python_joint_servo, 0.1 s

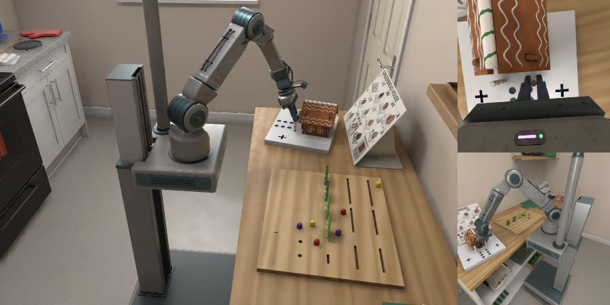R joints -47 43 8 101 -47 37 104, 458 395 91, 37 -10 -92, -23 -97 1, 11. Torso joints 603. Base. Camera 359 -1272 984, -10 83 -55, 99 11 -1
arm.servo_j([-0.821, 0.749, 0.137, 1.764, -0.819, 0.642, 1.820])
arm.gripper.move(0.011)
torso.move(0.603)
base.move(0.000, 0.000, 0.000)

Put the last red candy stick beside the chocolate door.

arm.servo_j([-0.823, 0.754, 0.134, 1.764, -0.821, 0.638, 1.823])
arm.gripper.move(0.008)
